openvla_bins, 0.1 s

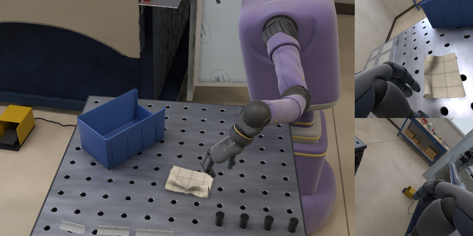R 109 -462 1882, -2 80 61, -98 -12 13, 83, tips 17 -11 104, 26 92 107, 7 92 107. L 120 139 1337, 9 75 66, 94 -29 20, 38, tips 17 -14 105, 26 -67 106, 7 -67 106. Camera 1815, 2 -80 -60

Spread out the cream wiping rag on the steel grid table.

128 128 128 128 128 128 255 128 128 128 128 128 128 128 128 128 121 129 133 127 136 138 115 128 128 128 128 128 128 128 128 128
